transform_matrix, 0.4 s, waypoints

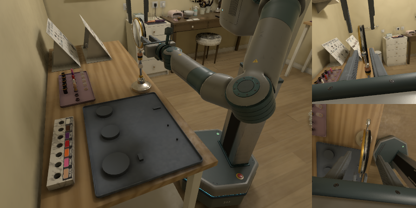R 536 -106 388, 0 0 -100, -95 -31 0, 70. L 503 -7 325, 31 -95 0, -95 -31 0, 30. Base. Camera 561 920 614, -9 -81 -58, -99 11 0
right matrix: 0.309 -0.951 -0.001 0.536 -0.951 -0.309 -0.003 -0.106 0.003 0.002 -1.000 0.388; gripper: 0.070
left matrix: 0.000 -0.950 0.311 0.503 -0.001 -0.311 -0.950 -0.007 1.000 0.000 -0.001 0.325; gripper: 0.030
base: 0.000 0.000 0.000

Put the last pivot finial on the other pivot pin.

right matrix: 0.310 -0.951 0.000 0.534 -0.951 -0.310 -0.003 -0.106 0.003 0.001 -1.000 0.460
left matrix: 0.000 -0.950 0.311 0.483 -0.001 -0.311 -0.950 0.054 1.000 -0.001 -0.001 0.325
